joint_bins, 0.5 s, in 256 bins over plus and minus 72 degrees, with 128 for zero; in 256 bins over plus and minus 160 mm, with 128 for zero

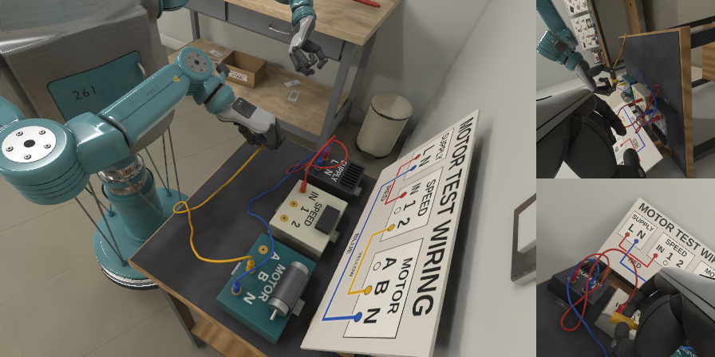R joints 88 -4 -89 98 26 -85 93, 478 166 115, 23 21 -95, 94 21 27, 1, tips 18 34 106, 19 56 108, 7 45 63. L joints 108 115 -104 117 142 -42 -138, 416 437 164, 87 0 -50, -1 100 -1, 12, tips 17 -28 106, 17 -66 108, 6 -44 74. Torso joints 270. Base. Camera 764 -210 579, -38 51 -77, 75 66 7

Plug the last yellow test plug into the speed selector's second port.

148 131 125 131 137 128 86 0 128 128 128 128 128 128 128 128 128 128 128 129 128 128 128 128 32 128 128 128 128 128 128 128 128 128 127 128 128 128
